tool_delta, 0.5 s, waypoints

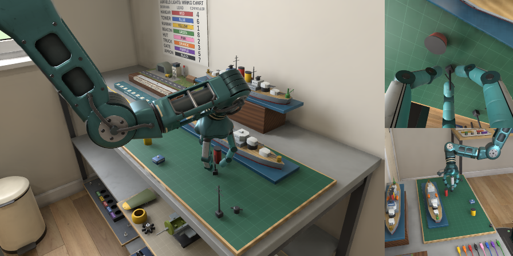R 37 441 648, 0 100 -1, 52 -1 -85, 25, tips 0 -21 152, 18 10 153, -18 10 153. Base. Camera 491, -2 46 89, 100 5 0

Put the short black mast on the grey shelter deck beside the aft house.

R500500503500500500481t500510500i491495500m509495500 B500500500
